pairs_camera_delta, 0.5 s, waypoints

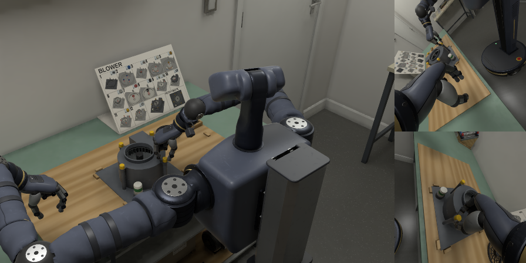R -116 95 1480, -2 82 57, -100 1 -5, 5, tips 15 33 124, 16 60 125, 7 45 62, -10 43 56, -22 42 51. L -420 226 1178, -2 82 57, -81 32 -50, 40, tips 15 -19 124, 24 -74 125, 6 -75 125, -10 -41 66, -22 -39 60. Base. Camera 1050, 2 -82 -57

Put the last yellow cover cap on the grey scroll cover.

R: position x=+0 y=-3 z=-2 grip=+4 thumb thumb_x=+0 thumb_y=-3 thumb_z=+0 index index_x=+0 index_y=+3 index_z=+0 middle middle_x=+0 middle_y=-1 middle_z=+0 ring ring_x=+0 ring_y=-1 ring_z=+0 little little_x=+1 little_y=-1 little_z=+1 | L: position x=+0 y=+0 z=+0 thumb thumb_x=+0 thumb_y=+0 thumb_z=+0 index index_x=+0 index_y=+0 index_z=+0 middle middle_x=+0 middle_y=+0 middle_z=+0 ring ring_x=+0 ring_y=+0 ring_z=-1 little little_x=+0 little_y=+0 little_z=+0 | base forward=+0 left=+0 turn_left=+0.0
